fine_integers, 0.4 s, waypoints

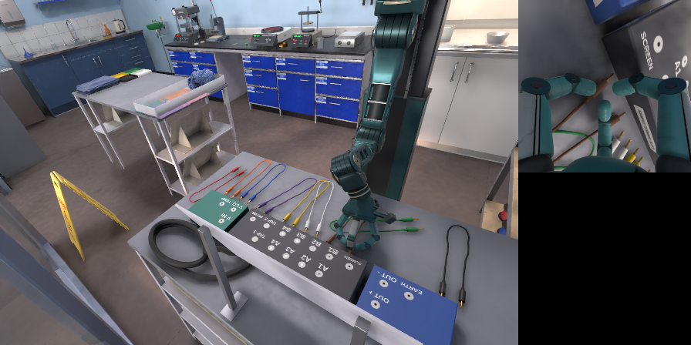R 557 93 844, 59 8 -80, 51 -81 30, 24, tips 0 -21 137, 17 10 137, -17 10 137. Base. Camera 1043 224 1503, -59 -54 -60, -59 79 -12
55747,9324,84362,27195,9163,9370,2410,0,-2082,13670,1748,1009,13652,-1736,1002,13673,0,0,0

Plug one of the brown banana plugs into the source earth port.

55942,9335,82863,27159,9419,9404,2435,0,-2077,13677,1754,1055,13667,-1741,1048,13688,-6,0,1
